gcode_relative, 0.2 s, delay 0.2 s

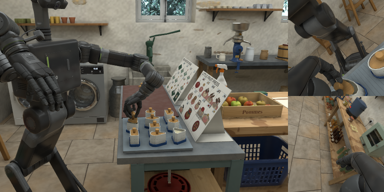R 371 -361 362, 0 0 -100, 100 0 0, 96, tips 15 -12 123, 21 106 124, 4 106 125, -13 107 122, -28 104 102. L 351 178 111, -1 2 -100, 91 41 0, 9, tips 14 -35 124, 24 -59 125, 7 -60 125, -11 -43 56, -22 -41 51. Base. Camera 902 -796 587, -43 85 -32, 89 45 0

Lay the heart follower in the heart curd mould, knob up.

T2 G91 G1 X-0.6 Y0.2 Z-0.6 A0.0 B0.0 C0.0 S0.0
